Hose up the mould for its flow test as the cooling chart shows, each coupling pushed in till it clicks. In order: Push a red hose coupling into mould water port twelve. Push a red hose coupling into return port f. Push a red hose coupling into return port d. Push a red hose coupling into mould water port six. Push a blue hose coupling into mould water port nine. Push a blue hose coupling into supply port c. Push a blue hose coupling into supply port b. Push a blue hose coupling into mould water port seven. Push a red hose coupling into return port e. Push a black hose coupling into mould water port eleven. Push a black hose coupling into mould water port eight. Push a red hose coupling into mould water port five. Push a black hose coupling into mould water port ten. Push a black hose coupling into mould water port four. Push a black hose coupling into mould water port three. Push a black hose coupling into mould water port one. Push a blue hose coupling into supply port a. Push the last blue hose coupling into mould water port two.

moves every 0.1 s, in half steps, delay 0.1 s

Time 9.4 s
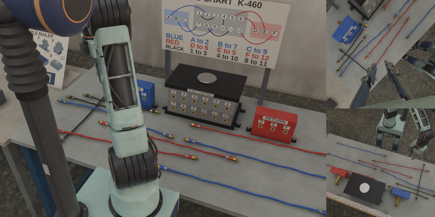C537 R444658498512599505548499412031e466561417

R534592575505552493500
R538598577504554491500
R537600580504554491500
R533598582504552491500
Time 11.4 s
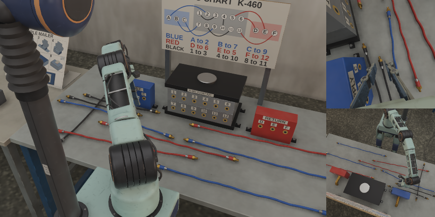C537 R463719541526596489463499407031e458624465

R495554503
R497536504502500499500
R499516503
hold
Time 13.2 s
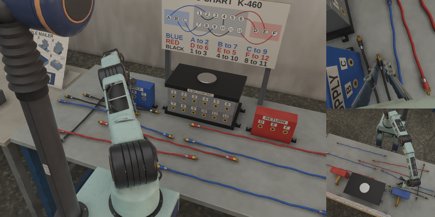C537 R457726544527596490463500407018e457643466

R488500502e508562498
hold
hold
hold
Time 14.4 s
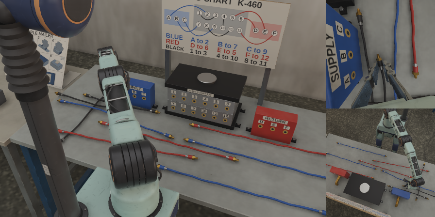C537 R443725548511599498483499402018e457635466

R485498506502492508500
hold
hold
hold
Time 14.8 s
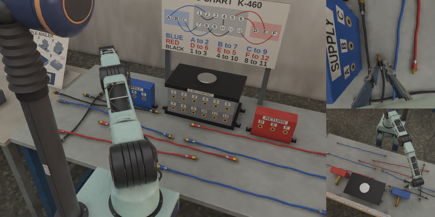C537 R440724549506600499488500401018e457635466

hold
hold
hold
R500500500500500500515
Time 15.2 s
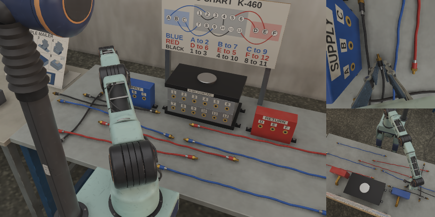C537 R440724549506600499487500401018e457635466

R500500500500500500513
hold
hold
R499496498
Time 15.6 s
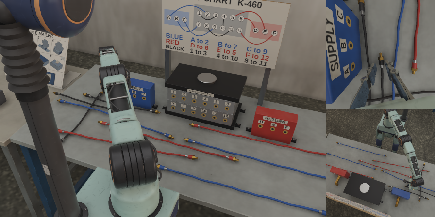C537 R440724549506600499487500401031e457635466

R498476492
R497452486500498500500
R501426475500492500500
R510418468497484499500
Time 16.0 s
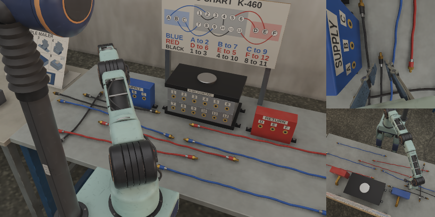C537 R440718547506600499489500401031e457621464

R531440473496468497500
R553478481495452496500
R562500486495446496500
R562502486497446495500
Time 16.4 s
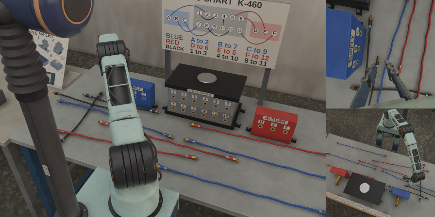C537 R448708542508600500517498401031e462608460

R560500485499446494500
R560498485499446494500
R562498484498444496500
R562500484500446496500
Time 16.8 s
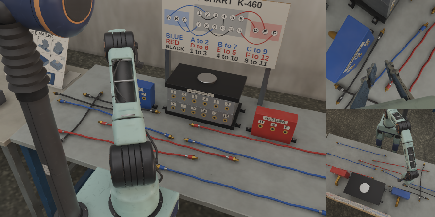C537 R461708538512599503555496416031e469599458

R562502484500446496500
R561502482499446494500
R557500484502446495500
R557498484502446495500
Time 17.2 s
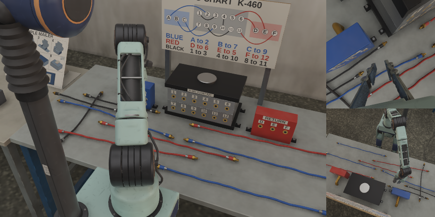C537 R474708534513599508584494445031e478592454

R560498485503446496500
R560498485503446496500
R559500483503446496500
R557502480503446496500
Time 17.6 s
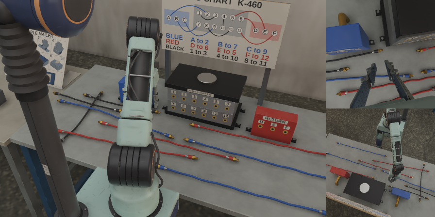C537 R487708531511598516598492484031e489586449

R560502480504446498500
R561502480504444498500
R563500483504446498500
R562500484504446498500
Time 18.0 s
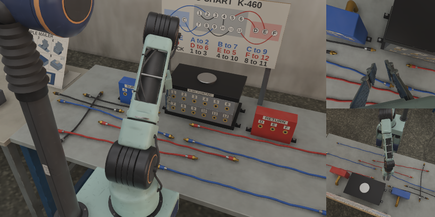C537 R500708526505597522596490525031e503584443

R560500485504446500500
R562500484504444500500
R562502484504444500500
R562504481505446502500
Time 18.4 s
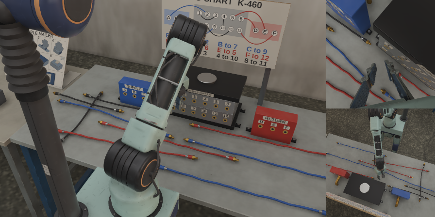C537 R514708523495597526578487561031e521586436

R562506481505446502500
R563508483505446502500
R561510482504450503500
R553510484504460503500
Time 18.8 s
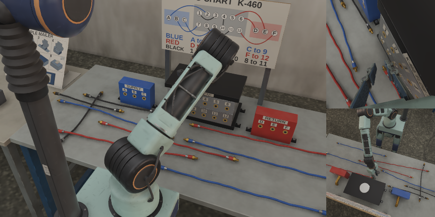C537 R528709519484595525548485586031e539595428

R540506486503470501500
R529504490503478501500
R515502494
hold
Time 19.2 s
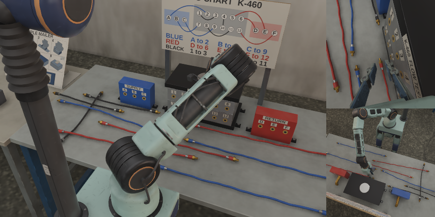C537 R536711516478595523529484594031e546600424

hold
hold
hold
R504520503e509518504
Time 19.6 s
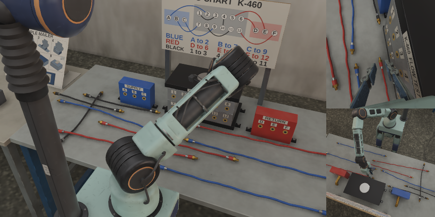C537 R536711516478595523529484594031e546600424

R507542505500502500500
R512558505500504500500
R512560505500504500500
R506550504
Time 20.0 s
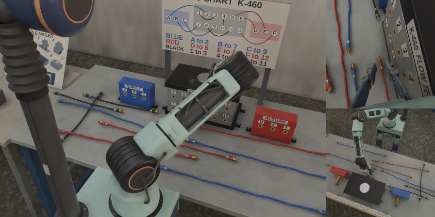C537 R538720517478595523531484594031e548608427

R502536504
R500516500
hold
hold
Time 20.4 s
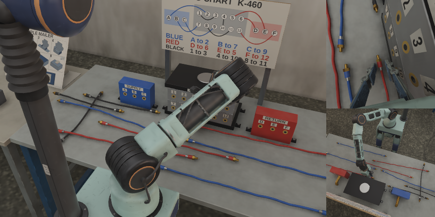C537 R538726518478595523531484594031e549611429

hold
R502502499500500500469
hold
hold
hold
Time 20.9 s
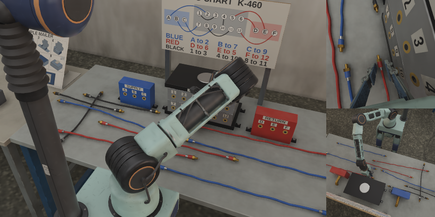C537 R538726517478595523531484594020e549611429

hold
R500502500
hold
hold
R500478500
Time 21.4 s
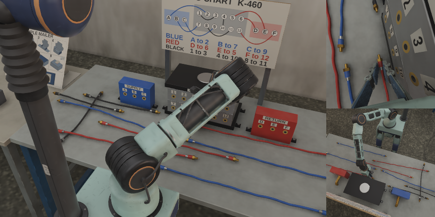C537 R538726518478595523531484594016e549611429

R497450499500502500500
R479428486498504501500
R453426470496508502500
R424450454495512503500
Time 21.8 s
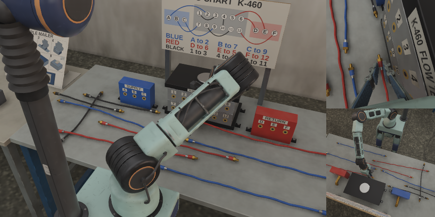C537 R535715515478595524534485593016e545599424

R406480440493516504500
R400496432493516504500
R401498430493516504500
R403500430491518505500
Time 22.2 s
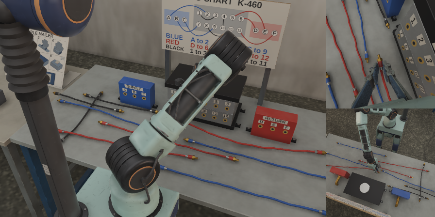C537 R515710502480595522545489589016e535584421

R405500434491518505500
R403500433491518505500
R401498430494518505500
R400500428494520505500
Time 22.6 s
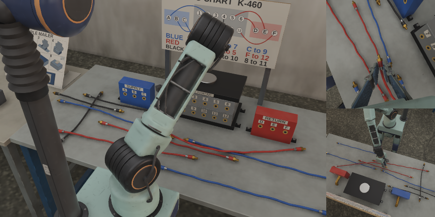C537 R494710488480596520557495582016e521573421

R412502435494522505500
R472500463493530504500
R541498492495540503500
R590500512497544504500
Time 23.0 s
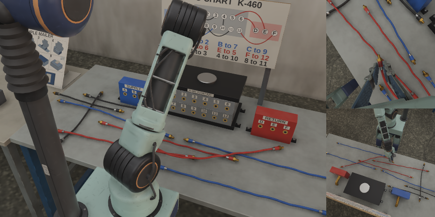C537 R482710477482596521573499569016e511568419

R611500524500542500500
R618500529501542497500
R619498531501542497500
R619500531499542498500
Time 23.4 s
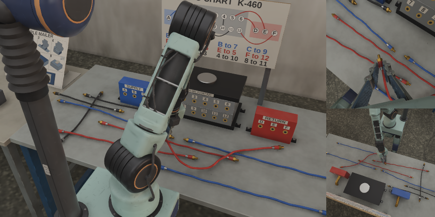C537 R506710482488596526591500542016e518569417

R620502533499544498500
R618504532501542497500
R617502530501542497500
R620500528501542497500
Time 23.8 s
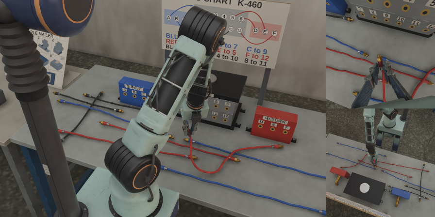C537 R531711489497596527599500511016e523574419

R618502529501542497500
R608508530501542497500
R588516531499540498500
R556522530499534498500
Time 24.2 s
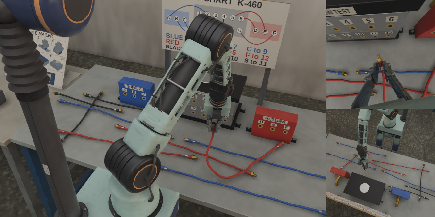C537 R556712495506596527598500479016e527580425

R527526531502524499500
R514518536502514499500
R512504537
R507498523
